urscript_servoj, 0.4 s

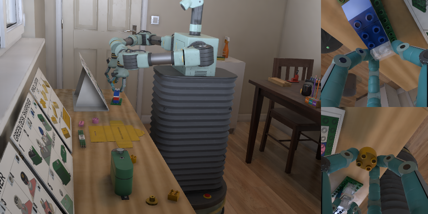R joints 89 70 -96 114 -125 101 16, 413 -382 88, -1 0 -100, -100 5 1, 20, tips 0 -35 147, 8 5 147, -8 4 146. L joints 81 -14 -89 80 -134 104 51, 401 -207 72, 2 -9 -100, 98 -18 3, 19, tips 0 37 147, 7 -5 146, -6 -5 147. Torso joints 254. Base. Camera 686 1840 598, -25 -92 -29, -97 24 7
servoj([1.5522, 1.2282, -1.6725, 1.9953, -2.1735, 1.7668, 0.2717]) # right
rq_move(220) # right
set_thumb([0.000, -0.035, 0.147]) # right
set_index([0.008, 0.005, 0.147]) # right
set_middle([-0.008, 0.004, 0.146]) # right
servoj([1.4056, -0.2506, -1.5562, 1.3913, -2.3358, 1.8169, 0.8865]) # left
rq_move(220) # left
set_thumb([0.000, 0.037, 0.147]) # left
set_index([0.007, -0.005, 0.146]) # left
set_middle([-0.006, -0.005, 0.147]) # left
set_torso([0.254])
set_base([0.000, 0.000, 0.0000])

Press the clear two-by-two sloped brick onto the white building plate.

rq_move(246) # right
set_thumb([0.000, -0.016, 0.140]) # right
set_index([-0.001, -0.009, 0.139]) # right
set_middle([0.000, -0.007, 0.139]) # right
servoj([1.4024, -0.2464, -1.5585, 1.3970, -2.3376, 1.8144, 0.8889]) # left
rq_move(247) # left
set_thumb([0.000, 0.018, 0.142]) # left
set_index([0.001, 0.006, 0.141]) # left
set_middle([0.002, 0.010, 0.139]) # left
set_base([0.000, 0.000, -0.0001])
